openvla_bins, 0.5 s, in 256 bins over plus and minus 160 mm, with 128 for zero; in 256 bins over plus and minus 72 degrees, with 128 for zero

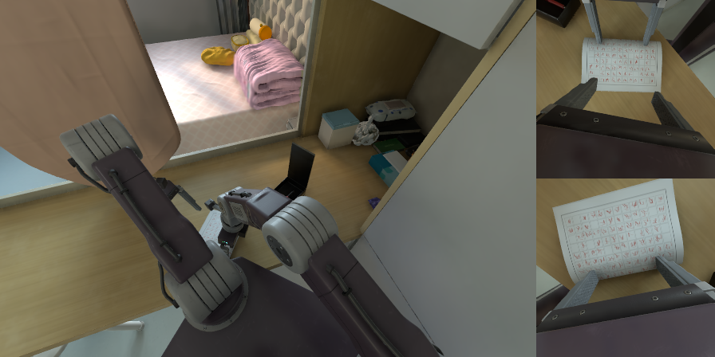R -123 212 770, -15 58 80, 29 -75 60, 110. L -270 142 746, 49 68 54, -46 73 -50, 104. Camera 763, 0 -62 -78

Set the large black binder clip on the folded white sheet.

158 110 95 129 124 131 255 98 123 127 148 148 173 240
